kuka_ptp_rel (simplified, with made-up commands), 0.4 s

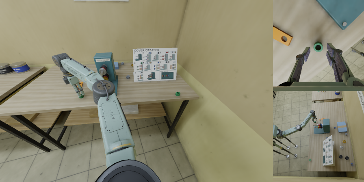R joints -5 96 -78 43 85 -102 -79, 840 305 54, 0 0 -100, -80 -59 0, 52. Torso joints 616. Base. Head -12 40. Camera 239 -17 505, 75 -15 -64, -20 -98 0

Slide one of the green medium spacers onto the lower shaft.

PTP_REL {A1 1.37, A2 -1.36, A3 -2.63, A4 2.86, A5 1.03, A6 2.86, A7 1.92}
SET_torso({t1 -1.1})
